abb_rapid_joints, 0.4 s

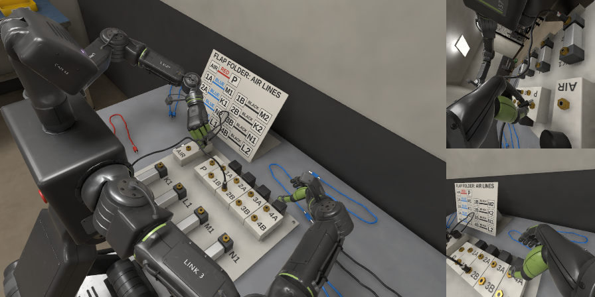R joints 60 82 -65 95 130 -48 -2, 468 -333 158, -11 67 -73, 99 17 1, 60, tips 15 10 125, 21 84 125, 4 85 125, -12 85 122, -28 87 110. L joints 96 35 -115 92 -18 52 54, 420 15 107, 11 -51 -85, 72 63 -28, 2, tips 17 -34 124, 16 -57 125, 7 -45 63, -10 -43 56, -22 -42 51. Torso joints 409. Base. Camera -28 -564 826, 48 51 -71, 76 -64 6
T_ROB_R: MoveAbsJ [60.2,82.3,-65.1,94.8,130.2,-48.0,-2.3], vmax, fine, tool0;
T_ROB_R: g_MoveTo 59.7;
T_ROB_R: Set_thumb [15.0,9.7,124.6];
T_ROB_R: Set_index [20.8,84.4,125.4];
T_ROB_R: Set_middle [4.1,84.5,125.3];
T_ROB_R: Set_ring [-12.4,85.2,121.6];
T_ROB_R: Set_little [-27.9,86.9,109.6];
T_ROB_L: MoveAbsJ [96.1,34.9,-115.0,92.2,-18.4,52.5,54.2], vmax, fine, tool0;
T_ROB_L: g_MoveTo 2.0;
T_ROB_L: Set_thumb [17.1,-34.3,124.3];
T_ROB_L: Set_index [15.8,-57.4,125.4];
T_ROB_L: Set_middle [6.8,-45.3,62.9];
T_ROB_L: Set_ring [-10.4,-42.9,55.8];
T_ROB_L: Set_little [-21.9,-42.0,50.8];
Set_torso [409.4];
Set_base [0.0,0.0,0.0];

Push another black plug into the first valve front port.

T_ROB_R: g_MoveTo 59.9;
T_ROB_R: Set_thumb [15.2,9.6,124.6];
T_ROB_R: Set_index [20.8,84.1,125.4];
T_ROB_R: Set_middle [4.1,84.7,125.3];
T_ROB_R: Set_ring [-12.5,85.3,121.6];
T_ROB_L: MoveAbsJ [93.8,29.5,-111.6,87.3,-21.4,60.6,44.3], vmax, fine, tool0;
T_ROB_L: g_MoveTo 0.0;
T_ROB_L: Set_thumb [16.9,-49.5,119.1];
T_ROB_L: Set_index [17.9,-42.5,119.5];
T_ROB_L: Set_ring [-10.2,-42.5,56.0];
T_ROB_L: Set_little [-21.4,-42.0,50.7];
Set_base [0.1,0.2,0.0];
